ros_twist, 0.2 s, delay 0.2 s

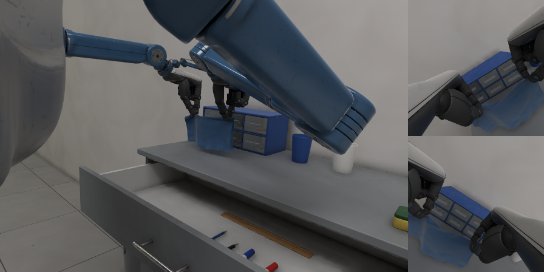R 772 -457 315, 24 -9 -97, 69 -68 24, 0, tips 22 59 174, 25 78 176, 9 64 89, -14 61 79, -31 59 72. L 903 -332 315, 11 -24 -96, -69 68 -25, 0, tips 22 -55 177, 24 -71 178, 9 -64 89, -14 -61 79, -31 -59 72. Camera -266 -347 449, 98 -3 -20, -1 -100 5

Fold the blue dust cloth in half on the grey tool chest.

right_twist: {linear: {x: -0.027, y: 0.025, z: -0.109}, angular: {x: 0.00, y: 0.00, z: 0.00}}
right_gripper: {position: 0.000}
right_thumb: {thumb_x: 0.000, thumb_y: 0.000, thumb_z: 0.000}
right_index: {index_x: 0.000, index_y: 0.000, index_z: 0.000}
right_middle: {middle_x: 0.000, middle_y: 0.000, middle_z: 0.000}
right_ring: {ring_x: 0.000, ring_y: 0.000, ring_z: 0.000}
right_little: {little_x: 0.000, little_y: 0.000, little_z: 0.000}
left_twist: {linear: {x: -0.028, y: 0.026, z: -0.109}, angular: {x: 0.00, y: 0.00, z: 0.00}}
left_gripper: {position: 0.001}
left_thumb: {thumb_x: 0.000, thumb_y: 0.000, thumb_z: 0.000}
left_index: {index_x: 0.000, index_y: 0.000, index_z: 0.000}
left_middle: {middle_x: 0.000, middle_y: 0.000, middle_z: 0.000}
left_ring: {ring_x: 0.000, ring_y: 0.000, ring_z: 0.000}
left_little: {little_x: 0.000, little_y: 0.000, little_z: 0.000}
